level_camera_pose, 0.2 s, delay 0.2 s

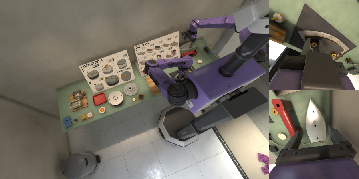R 443 1008 968, 0 100 0, -35 0 94, 94. L 339 1072 639, 0 100 0, 73 0 69, 28. Base. Camera 1108, -8 90 43, 100 9 0
R611752492500600500465500594094 L585768410500600500573500569028 B500500500

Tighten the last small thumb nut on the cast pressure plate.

L585768410500600500574500568000
